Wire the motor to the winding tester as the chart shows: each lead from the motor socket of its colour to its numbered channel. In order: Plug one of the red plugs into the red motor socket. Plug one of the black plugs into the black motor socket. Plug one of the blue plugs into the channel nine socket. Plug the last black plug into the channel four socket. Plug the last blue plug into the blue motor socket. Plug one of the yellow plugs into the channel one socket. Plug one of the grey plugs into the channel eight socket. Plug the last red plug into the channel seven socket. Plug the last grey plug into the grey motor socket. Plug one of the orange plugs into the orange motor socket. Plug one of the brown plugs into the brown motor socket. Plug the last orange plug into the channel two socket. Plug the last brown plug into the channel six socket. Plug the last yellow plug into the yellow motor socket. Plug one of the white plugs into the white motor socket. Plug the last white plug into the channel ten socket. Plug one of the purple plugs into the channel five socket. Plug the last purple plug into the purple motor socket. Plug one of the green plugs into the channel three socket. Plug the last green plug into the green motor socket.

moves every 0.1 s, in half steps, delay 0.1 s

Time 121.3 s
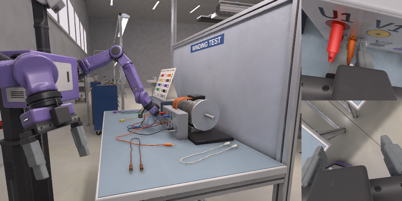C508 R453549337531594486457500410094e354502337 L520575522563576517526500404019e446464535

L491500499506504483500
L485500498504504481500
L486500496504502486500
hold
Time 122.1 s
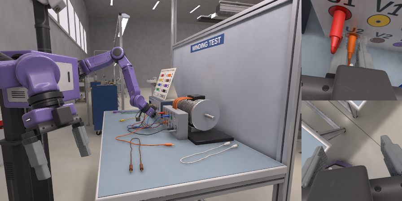C508 R454549337531594485457500410094e354502337 L518575521572567519525500403019e447465538

hold
L498500499498500499481
hold
hold
hold
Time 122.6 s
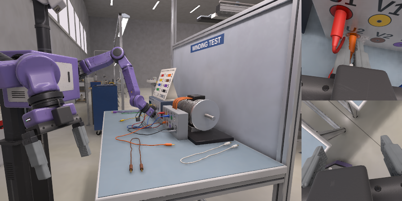C508 R454549337531594485457500410094e354502337 L518575521572567519525500403011e447465538

hold
L498500499
hold
L505498503500502500500
L511498504
L519498504
L522498506
L522498506
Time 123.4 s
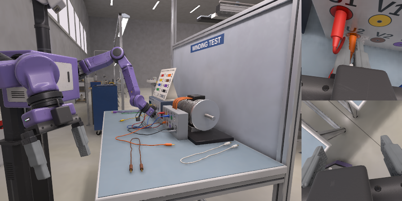C508 R454549337531594486457500410094e354502337 L518575521572567518525499403011e447465538

L522498506
hold
hold
L514498504
L505498503
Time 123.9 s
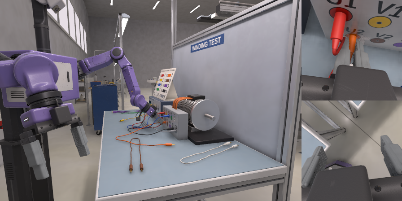C508 R453549337531594486457500410094e354502337 L518575521571568518525499403011e447466538

L497500501
L494500499e500502512
L492498498e500502512
hold
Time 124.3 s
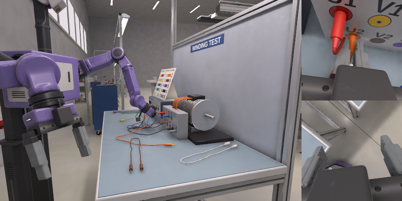C508 R454549337531594485457500410094e354502337 L518575521572567518525500403011e447466539

hold
hold
L492498498499500502511
hold
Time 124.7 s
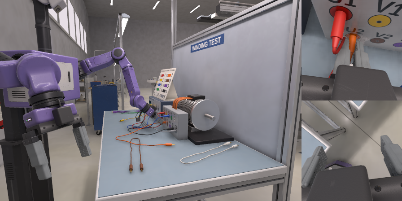C508 R454549337531594485457500410094e354502337 L518575521573566518525500403011e447466540

hold
hold
L499498502
L481478496500502500500
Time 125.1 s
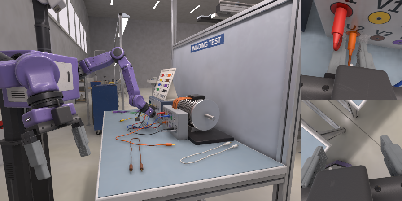C508 R454549337531594485457500410094e354502337 L517575521572567518525499403022e447466540

L462452489502506501500
L459420482500518504500
L467404478499530506500
L480408463499540506500
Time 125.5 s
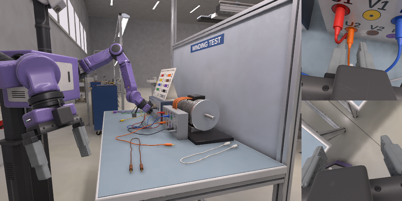C508 R454549337531594486457500410094e354502337 L512567519572568514519500402021e444459542

L484426449500546504500
L484456425501548505500
L484482406501550503500e493488496
L483502392501550503500
